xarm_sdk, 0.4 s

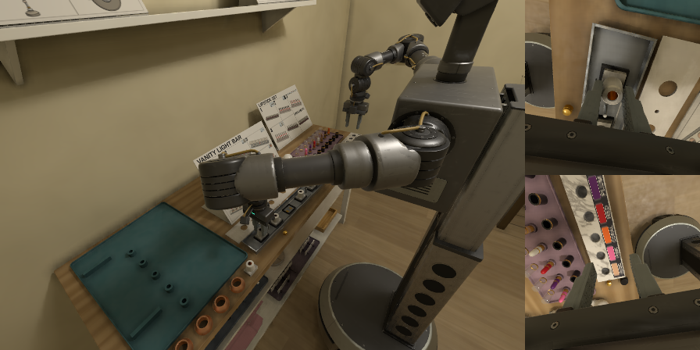R 373 -421 181, 0 0 -100, -100 4 0, 45. L 451 309 43, 0 0 -100, 100 -9 0, 26. Base. Camera 65 755 722, 50 -63 -59, -81 -58 -7
right.set_servo_cartesian([373.2, -421.1, 181.1, -179.8, 0.1, -92.3])
right.set_gripper_position(347)
left.set_servo_cartesian([451.0, 308.9, 43.5, -179.7, 0.0, 84.7])
left.set_gripper_position(204)
base.move(0.0, 0.0, 0.0)

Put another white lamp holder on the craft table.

right.set_servo_cartesian([373.4, -421.1, 181.0, -179.8, 0.1, -92.3])
left.set_servo_cartesian([451.1, 308.9, 47.6, -179.7, 0.0, 84.7])
left.set_gripper_position(164)
